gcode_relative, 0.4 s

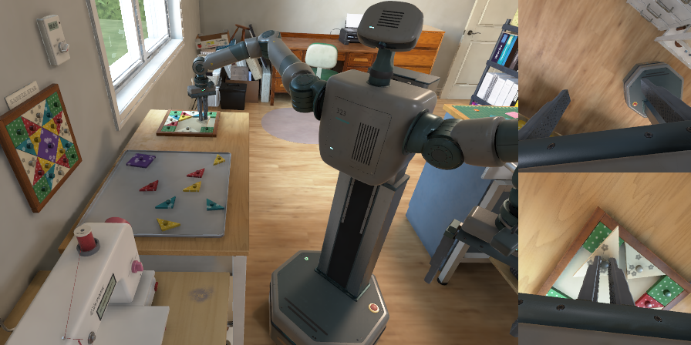R 91 -840 920, 0 0 -100, 97 -23 0, 14. L 440 434 1119, 0 0 -100, 0 -100 0, 128. Base. Camera 954 390 1594, -60 -57 -56, -71 70 5

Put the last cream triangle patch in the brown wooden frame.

T1 G91 G1 X-44.2 Y-28.3 Z-12.7 A-0.1 B-0.2 C2.4 S7.3
T2 G91 G1 X-0.1 Y-0.3 Z0.2
